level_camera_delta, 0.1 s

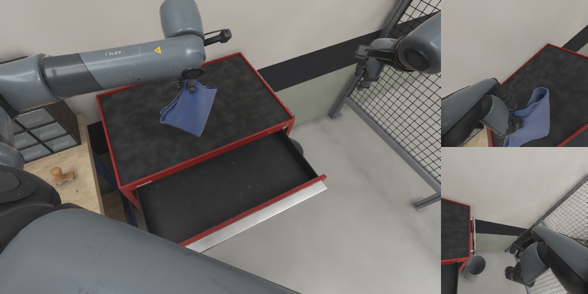R 343 382 438, 4 99 12, 30 -13 95, 26, tips 17 25 123, 25 68 124, 6 68 125, -14 68 121. L -87 444 488, 5 99 -16, 39 -16 -91, 3, tips 17 -28 124, 24 -48 124, 6 -47 124, -13 -48 121. Camera 1663, 0 84 53, 100 0 0

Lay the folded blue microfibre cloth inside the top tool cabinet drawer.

R500500500500500500499t500499500i500500500m500500500r500499500 L518504483498518499497t502476492i499512495m500506497r500500500
